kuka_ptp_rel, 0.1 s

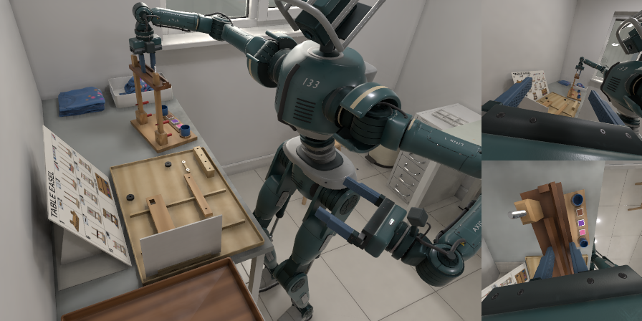R joints 136 88 -123 81 -90 103 -104, 365 -594 297, 0 0 -100, -99 -11 0, 29. L joints 88 115 -99 108 8 78 -103, 302 380 403, 34 -93 14, -94 -35 0, 110. Torso joints 453. Base. Camera 750 706 876, -43 -66 -61, -86 51 6

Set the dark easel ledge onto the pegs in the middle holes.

R: PTP_REL {A1 -0.24, A2 0.22, A3 -0.06, A4 0.24, A5 -0.07, A6 -0.32, A7 0.06}
R: GRIP(0.2)
